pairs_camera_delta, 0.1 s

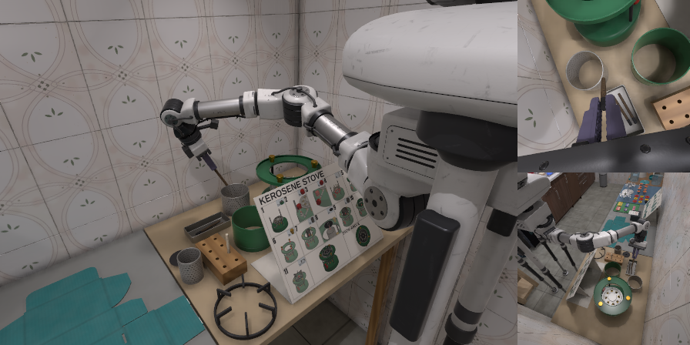R -158 -24 986, 39 66 64, 43 49 -76, 8. Base. Camera 671, -5 -89 -45

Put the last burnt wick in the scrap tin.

position x=-30 y=+39 z=+5 rotation rx=+1.6 ry=-2.0 rz=-8.0 grip=-3 | base forward=+0 left=+0 turn_left=+0.0
